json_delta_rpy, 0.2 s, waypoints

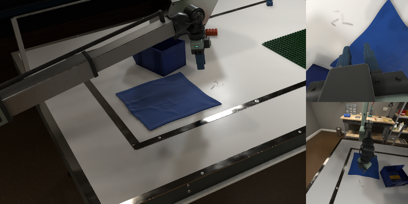R 32 -1130 129, -4 -10 -99, -80 60 -3, 30. Camera -1333 -312 993, 77 -33 -54, -44 -89 -9

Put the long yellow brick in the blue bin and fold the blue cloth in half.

{"arm": {"position": {"x": -25.2, "y": -2.9, "z": -5.4}, "rotation": {"roll": 1.7, "pitch": -1.5, "yaw": -17.0}}}
